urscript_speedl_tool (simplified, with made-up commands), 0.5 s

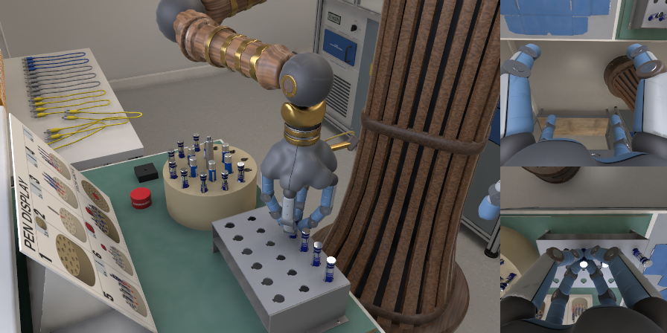R 89 547 637, 0 100 0, -33 0 -94, 11, tips 0 -15 180, 16 0 179, 0 16 179, -16 0 179. L 396 334 381, 0 100 0, -95 0 32, 195, tips 0 110 179, 110 0 179, 0 -110 179, -110 0 179. Camera 1482, 1 56 83, 100 -1 0

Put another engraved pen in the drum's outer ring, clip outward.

right: speedl(in_tool([0.000, -0.001, -0.034, 0.00, 0.00, 0.00]), a=5)
right: rq_move(255)
right: set_thumb([0.000, 0.010, -0.009])
right: set_index([-0.010, 0.000, -0.009])
right: set_middle([0.000, -0.013, -0.010])
right: set_ring([0.013, 0.000, -0.010])
left: speedl(in_tool([0.000, 0.000, 0.000, 0.00, 0.00, 0.00]), a=5)
left: rq_move(0)
left: set_thumb([0.000, 0.000, 0.000])
left: set_index([0.000, 0.000, 0.000])
left: set_middle([0.000, 0.000, 0.000])
left: set_ring([0.000, 0.000, 0.000])
